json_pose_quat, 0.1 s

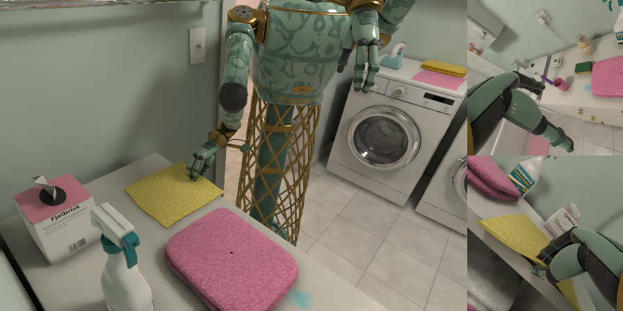R 243 -302 832, 33 -30 -89, 65 -62 45, 5, tips 13 29 105, 18 47 105, 3 47 106. L 403 -8 1205, 0 0 -100, -100 0 0, 81, tips 13 10 103, 18 -89 104, 3 -89 105. Camera 922 -266 1372, -83 8 -56, 5 100 7
{"right": {"position": [0.243, -0.302, 0.832], "rotation": [0.210, 0.895, 0.383, 0.093], "gripper": 0.005, "thumb": [0.013, 0.029, 0.105], "index": [0.018, 0.047, 0.105], "middle": [0.003, 0.047, 0.106]}, "left": {"position": [0.403, -0.008, 1.205], "rotation": [0.000, -0.707, 0.707, 0.001], "gripper": 0.081, "thumb": [0.013, 0.010, 0.103], "index": [0.018, -0.089, 0.104], "middle": [0.003, -0.089, 0.105]}}

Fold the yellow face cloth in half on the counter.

{"right": {"position": [0.244, -0.303, 0.831], "rotation": [0.205, 0.896, 0.383, 0.091], "gripper": 0.002, "index": [0.018, 0.042, 0.105], "middle": [0.003, 0.047, 0.105]}}
